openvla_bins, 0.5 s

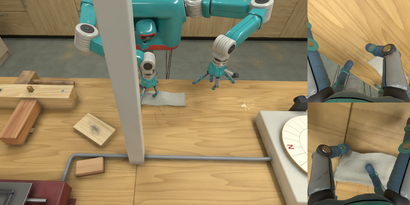R -26 -51 1074, 0 65 76, 87 38 -32, 48, tips 0 -33 123, 94 0 110, 0 29 122, -94 0 110. L 286 -90 952, 1 65 76, 0 76 -65, 39, tips 0 26 123, 96 0 108, 0 -26 123, -92 0 112. Camera 1642, 0 -65 -76

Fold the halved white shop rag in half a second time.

128 128 128 128 128 128 121 128 128 128 128 128 128 128 132 128 128 128 128 128 128 128 128 128 128 78 128 128 128 128 128 128 128 128 128 128 128 128
